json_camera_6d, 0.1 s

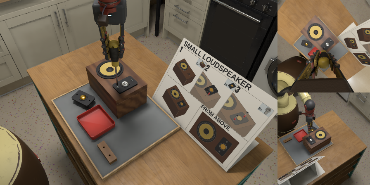R -82 -137 800, 0 67 74, 100 7 -6, 30. Camera 803, 0 -67 -74
{"arm": {"position": [-0.082, -0.137, 0.800], "rotation": [0.092, -0.737, 0.670, 0.996, 0.066, -0.064], "gripper": 0.030}}

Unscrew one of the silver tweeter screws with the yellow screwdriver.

{"arm": {"position": [-0.080, -0.137, 0.799], "rotation": [0.577, -0.605, 0.549, 0.817, 0.424, -0.391], "gripper": 0.021}}
